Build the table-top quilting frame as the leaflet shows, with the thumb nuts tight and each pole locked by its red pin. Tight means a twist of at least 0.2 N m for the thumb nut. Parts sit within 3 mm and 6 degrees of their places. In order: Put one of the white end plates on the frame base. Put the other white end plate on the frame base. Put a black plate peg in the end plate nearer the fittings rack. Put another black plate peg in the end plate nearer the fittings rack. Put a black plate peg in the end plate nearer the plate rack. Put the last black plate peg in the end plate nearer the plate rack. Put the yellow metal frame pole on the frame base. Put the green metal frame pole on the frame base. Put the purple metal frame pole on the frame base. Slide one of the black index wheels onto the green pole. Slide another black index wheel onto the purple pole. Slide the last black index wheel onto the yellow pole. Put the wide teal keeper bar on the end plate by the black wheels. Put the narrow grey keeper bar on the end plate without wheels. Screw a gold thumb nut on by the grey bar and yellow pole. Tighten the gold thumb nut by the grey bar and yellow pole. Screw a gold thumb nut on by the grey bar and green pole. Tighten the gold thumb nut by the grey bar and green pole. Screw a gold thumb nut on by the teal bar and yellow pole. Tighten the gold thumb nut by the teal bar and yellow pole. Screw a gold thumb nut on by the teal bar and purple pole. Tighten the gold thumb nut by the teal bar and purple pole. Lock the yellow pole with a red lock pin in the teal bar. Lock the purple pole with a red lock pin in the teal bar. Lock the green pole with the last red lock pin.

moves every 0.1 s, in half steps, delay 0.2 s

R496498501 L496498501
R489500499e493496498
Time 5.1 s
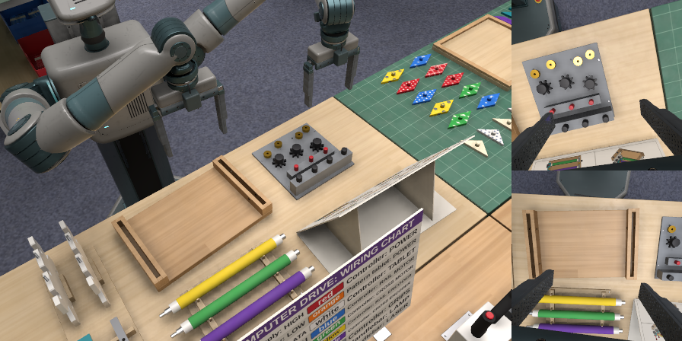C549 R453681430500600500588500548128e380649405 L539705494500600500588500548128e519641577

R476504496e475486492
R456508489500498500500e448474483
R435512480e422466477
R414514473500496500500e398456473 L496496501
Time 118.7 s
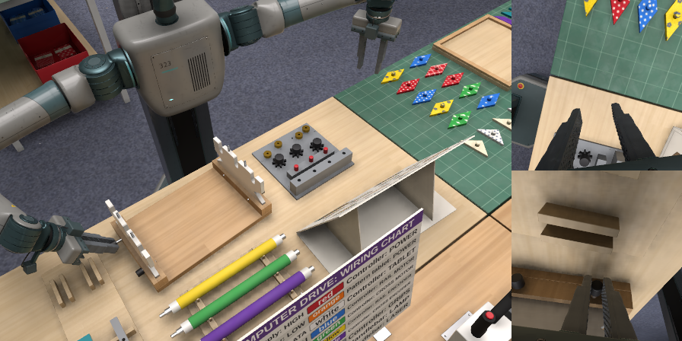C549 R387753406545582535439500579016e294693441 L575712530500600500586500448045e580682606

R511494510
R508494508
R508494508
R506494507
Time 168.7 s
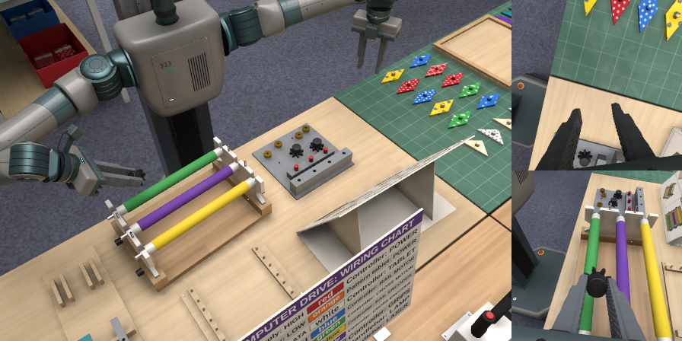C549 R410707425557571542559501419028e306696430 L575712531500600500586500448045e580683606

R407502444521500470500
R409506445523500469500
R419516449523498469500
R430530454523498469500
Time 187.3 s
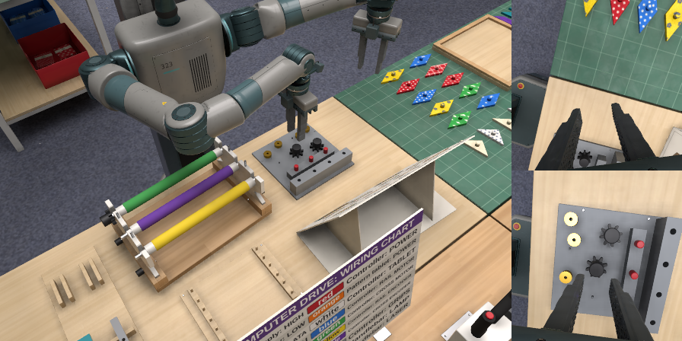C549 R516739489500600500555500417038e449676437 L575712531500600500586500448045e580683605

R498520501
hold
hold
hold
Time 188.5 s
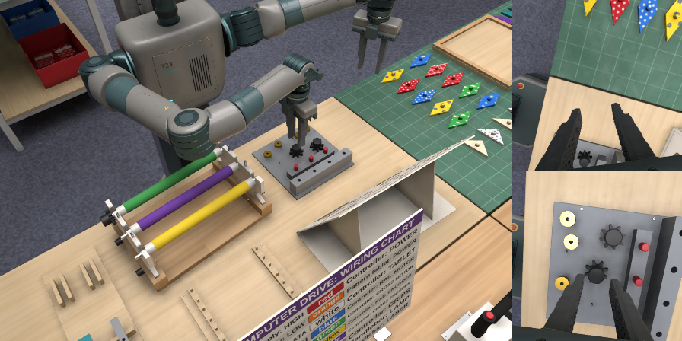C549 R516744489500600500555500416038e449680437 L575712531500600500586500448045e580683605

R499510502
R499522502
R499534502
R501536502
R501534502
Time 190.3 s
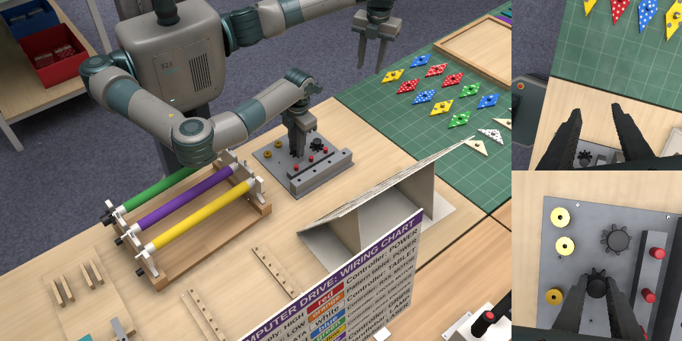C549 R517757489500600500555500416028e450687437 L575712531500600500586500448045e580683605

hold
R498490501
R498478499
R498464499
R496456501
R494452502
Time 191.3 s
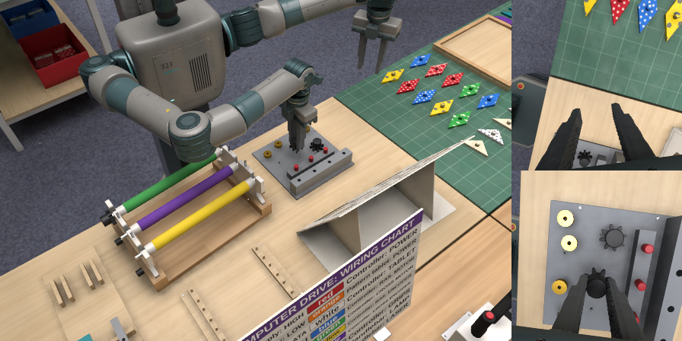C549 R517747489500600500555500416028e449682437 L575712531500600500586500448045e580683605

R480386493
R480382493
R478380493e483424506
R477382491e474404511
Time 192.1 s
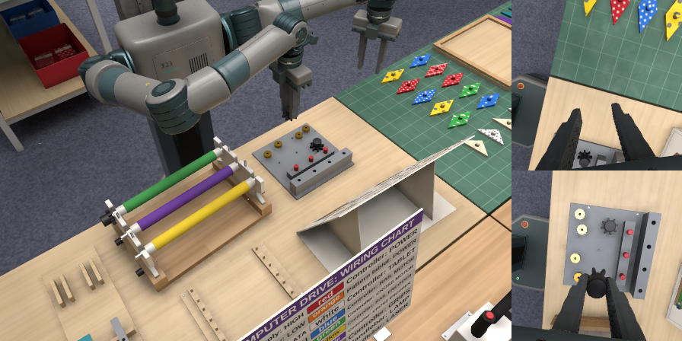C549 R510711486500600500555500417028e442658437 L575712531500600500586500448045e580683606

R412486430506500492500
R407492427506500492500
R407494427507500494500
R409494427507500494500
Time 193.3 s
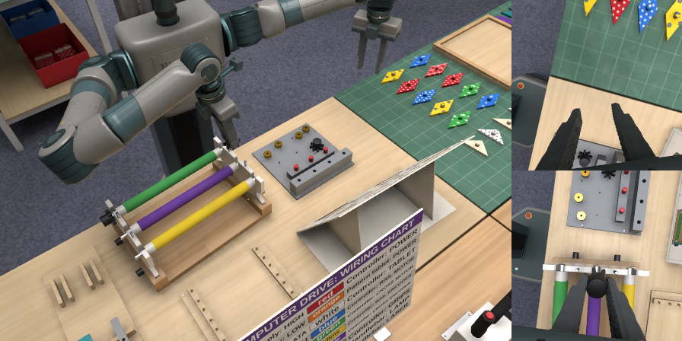C549 R469704451515598511555501417028e389665410 L575712531500600500586500448045e580683606

R406498431511498485500
R408500433513500480500
R411502434518500475500
R411504436522498472500
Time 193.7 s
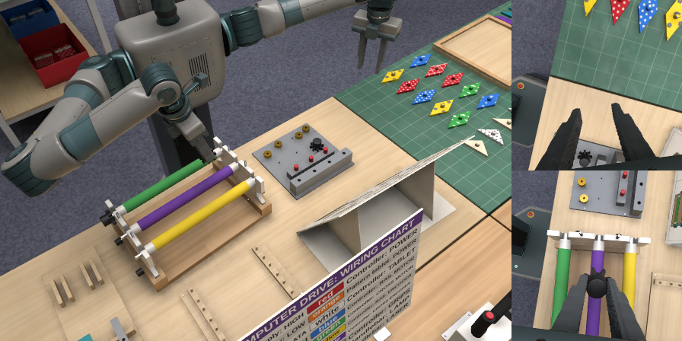C549 R454704439522596516556501417028e367671408 L575712531500600500586500448045e580683606

R411506436521498470500
R409506435523498467500
R409506435523500467500e369558551
R408506433523500467500
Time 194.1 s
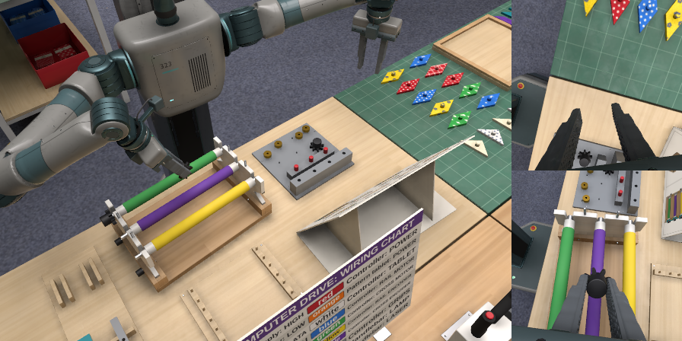C549 R439705428537589527557502418028e343683410 L575712531500600500586500448045e580683606

R412506432521500470500
R412504432521498470500
R412504432521498470500
R411504434523498467500
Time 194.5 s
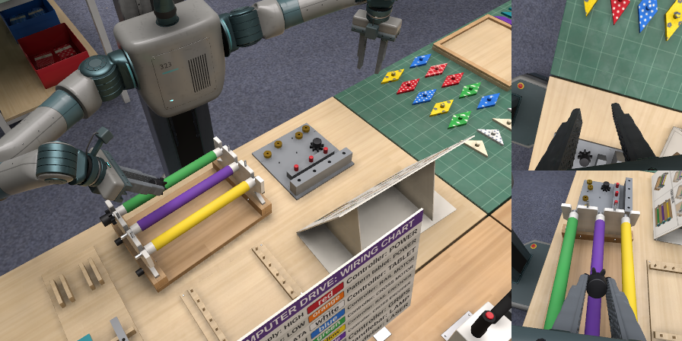C549 R424706417552576539558502418028e322693419 L575712531500600500586500448045e580683606

R411504434523500467500
R411504436523500467500
R411504436521498470500e474518521
R421512442523498467500
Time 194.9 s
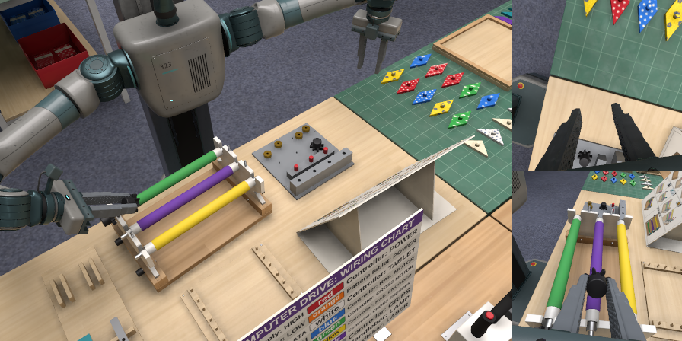C549 R410707405564560548559502419028e310699426 L575712530500600500586500448045e580683606

R434524451523498467500
R454540465524498467500
R471554476524498465500
R480560487526498464500
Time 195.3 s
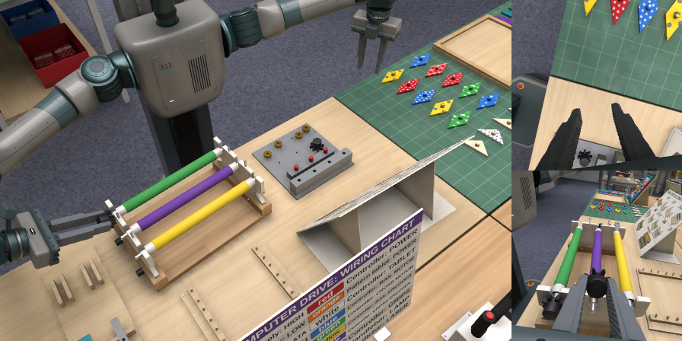C549 R397709396573539555560501420028e306702430 L575712530500600500586500448045e580684606

R483562490524498465500
R485558491523498469500
R490554492518498475500
R493546498513498480500
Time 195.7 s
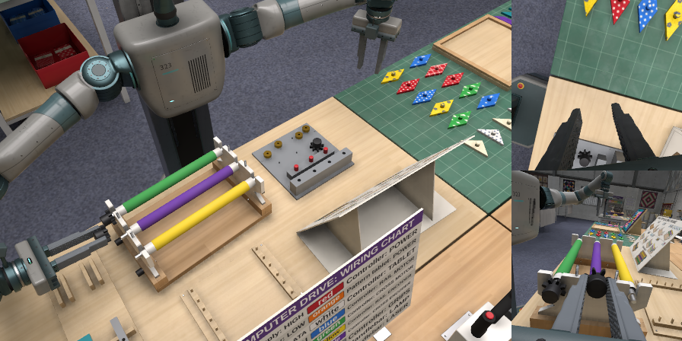C549 R394719393578515560561500421028e307710430 L575712530500600500586500448045e580684605

R498538501509500487500
R501530504506500492500
R502524506
R502514506501500498500
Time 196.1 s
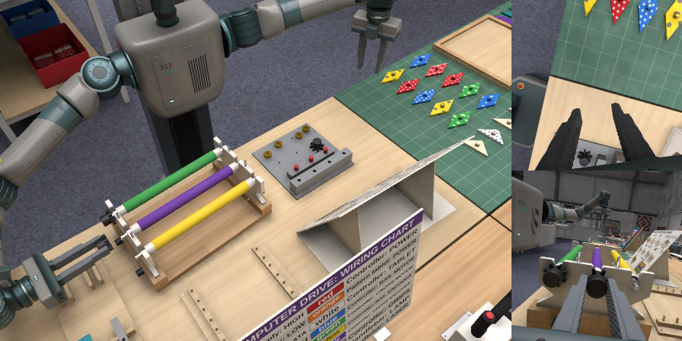C549 R393727392579502561561500421028e310718430 L575712530500600500586500448045e580684605

hold
hold
hold
hold
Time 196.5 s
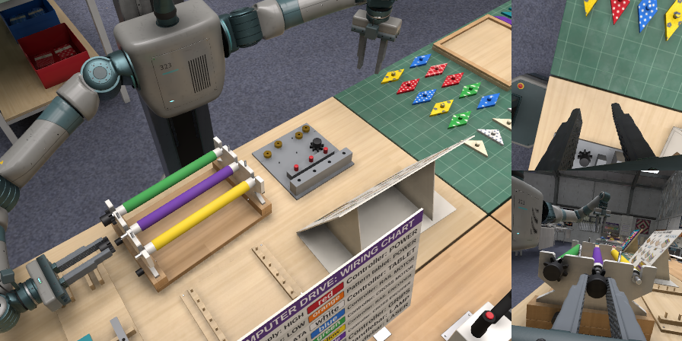C549 R393730392579500561561500421028e310720430 L575712530500600500586500448045e580684605

hold
R501498502
R503498503
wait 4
R505500505
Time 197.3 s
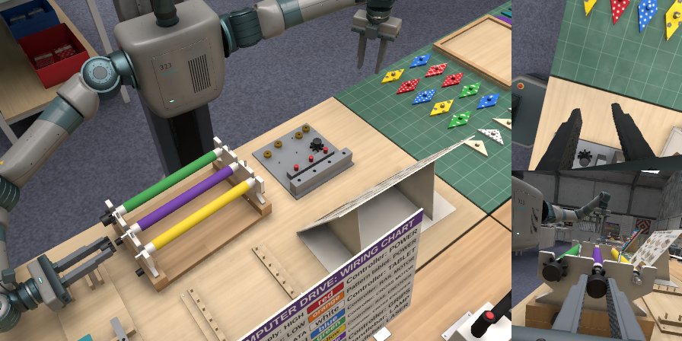C549 R393730392579500561561500421028e311720430 L575712530500600500586500448045e580684605

R511500510
R516500512
R516500512
R516500512
R513498511
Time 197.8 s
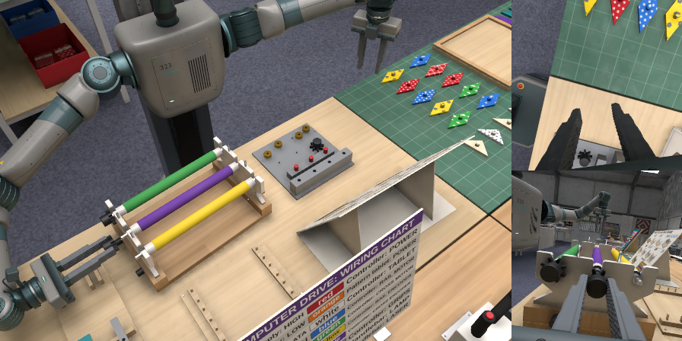C549 R395730393579500561561500421028e310720431 L575712530500600500586500448045e580684605

R511498510
R508496508
R506498509
R506498507
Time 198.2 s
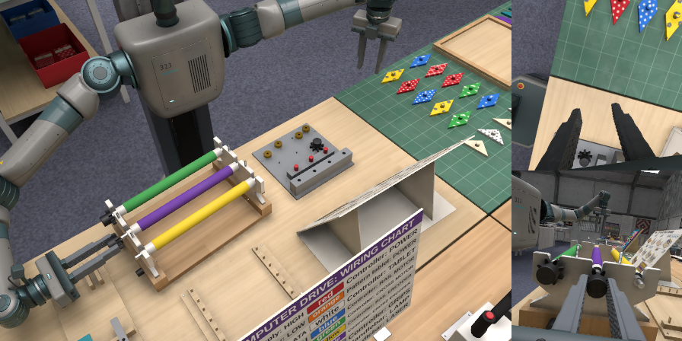C549 R397730395579500561561500421028e310720431 L575712530500600500586500448045e580684605

R506498507
R506498507
hold
hold
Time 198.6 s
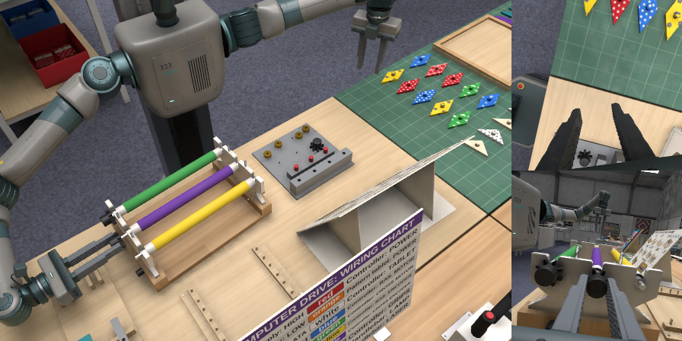C549 R399730396579500561561500421028e310720431 L575712530500600500586500448045e580684605

R501498504
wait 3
R501498504
hold
R503498505
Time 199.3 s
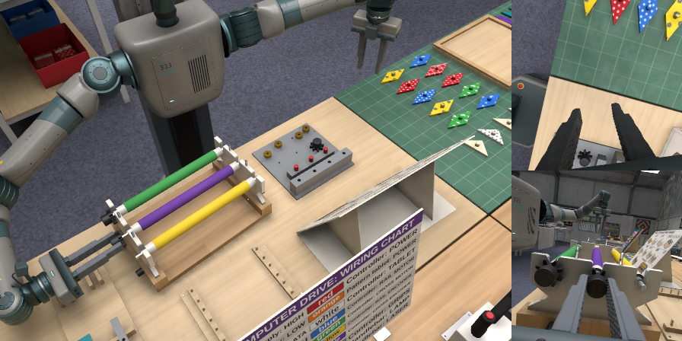C549 R399730396579500561561500421028e309720431 L575712530500600500586500448045e580684605

R503498505
R503498505
hold
R501498504
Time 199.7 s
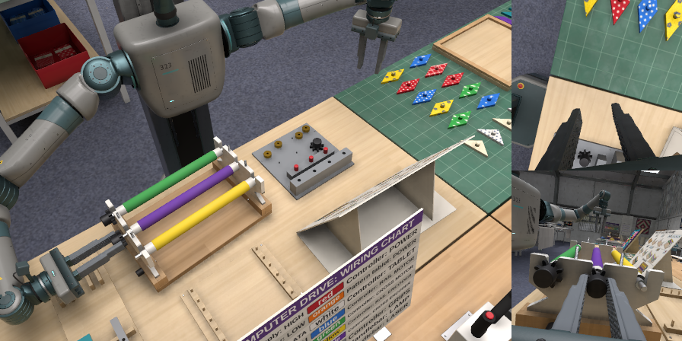C549 R400730397579500561561500421028e309720431 L575712530500600500586500448045e580684605

hold
hold
R501498502
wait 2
R503498505
R506498509
R509498510
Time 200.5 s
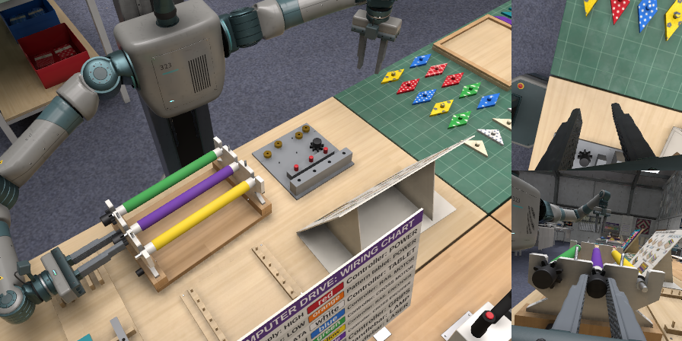C549 R400730397579500561561500421028e309720432 L575712530500600500586500448045e580684605

R509498510
R508498508
R508498506
R506498507
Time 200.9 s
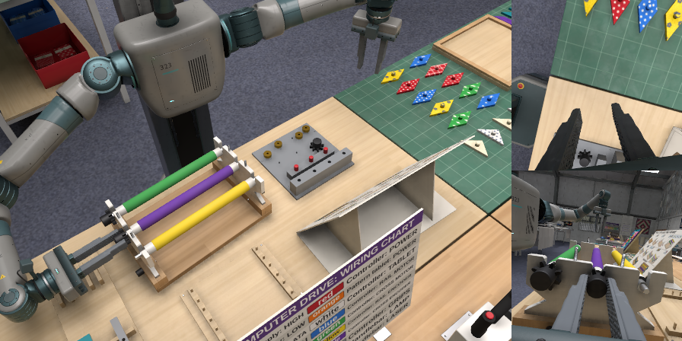C549 R401730398579500561561500421028e309720432 L575712530500600500586500448045e580684605

R506498507
R508498508
hold
R508498508
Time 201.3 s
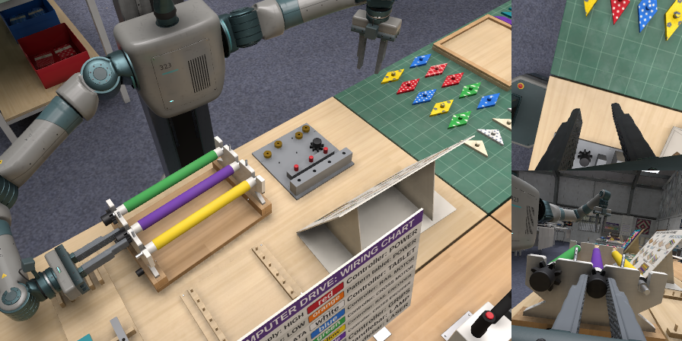C549 R402730399579500561561500421028e309721432 L575712530500600500585500448045e580684605

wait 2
R506498507
R503498505
R501500502
R498500501
R496500499
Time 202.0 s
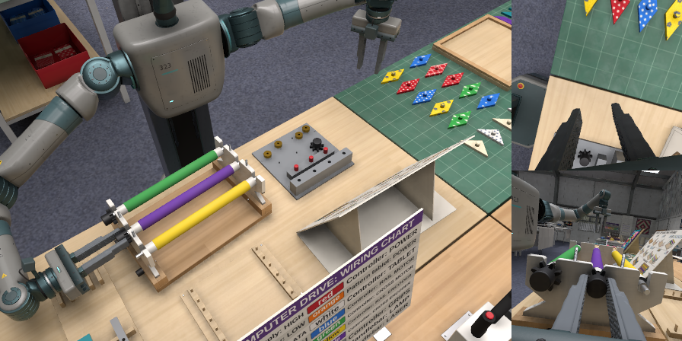C549 R402730399579500561561500421028e309721432 L575711530500600500586500448045e580684605

R495500495
R492500494
R492500494
R493500496
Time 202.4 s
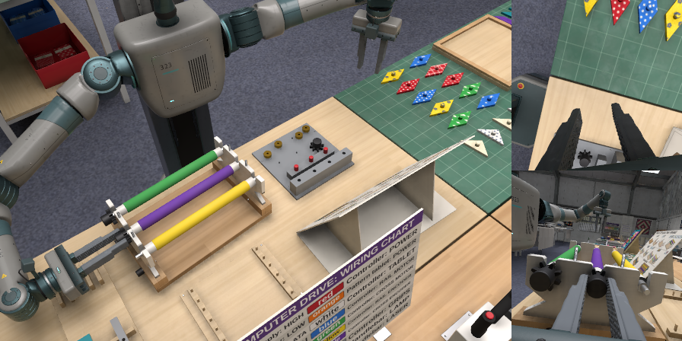C549 R402730398579500561561500421028e309721432 L575712531500600500586500448045e580684606

hold
hold
R498498501
R500498500
R501498502
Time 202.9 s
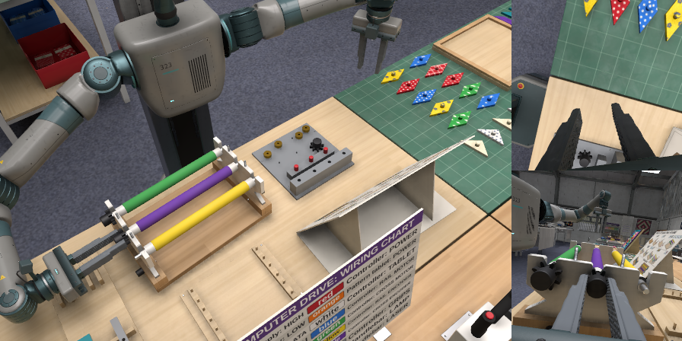C549 R401730398579500562562500421028e309721432 L575712531500600500586500448045e580684606

R503498503
hold
hold
hold
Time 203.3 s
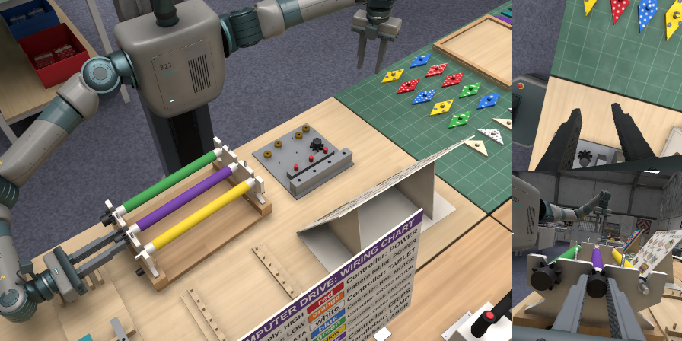C549 R401730398579500562562500421028e309721432 L575712530500600500586500448045e580684605

hold
R501498502500500500514
hold
hold
hold
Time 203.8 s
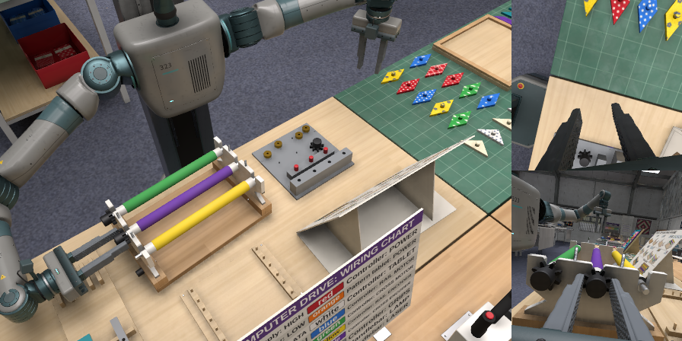C549 R401730398579500562562500421042e309721432 L575712530500600500586500448045e580684605

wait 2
R488498495
R478496487
R470492481
R467488477
R464480474
